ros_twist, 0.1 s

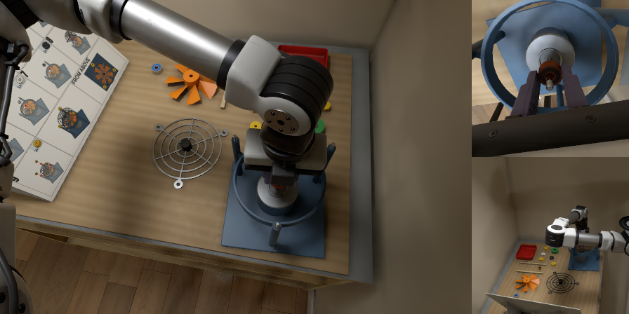R 466 -297 132, 0 0 -100, -11 -99 0, 29. Base. Camera 274 -255 605, 44 7 -90, 2 -100 -6

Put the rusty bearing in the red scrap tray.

twist: {linear: {x: 0.005, y: -0.003, z: 0.130}, angular: {x: 0.00, y: 0.00, z: 0.00}}
gripper: {position: 0.000}
cmd_vel: {linear: {x: 0.000, y: 0.000}, angular: {z: 0.00}}
